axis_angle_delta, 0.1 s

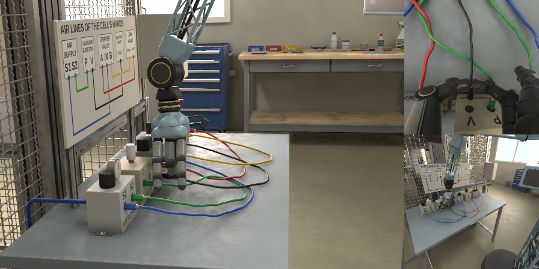R 773 84 54, -4 15 -99, 22 97 14, 0, tips 0 -13 158, 30 100 173, 0 9 161, -30 100 174. Base. Camera 873 1393 493, -13 -96 -24, -99 14 -2

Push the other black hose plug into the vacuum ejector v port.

position: 1.3 -0.4 -0.7; gripper: 0.1; thumb: 0.0 1.8 -1.3; index: 0.0 -0.2 0.1; middle: 0.0 -2.9 -2.2; ring: 0.0 -0.1 0.0
base: 0.0 0.0 0.0
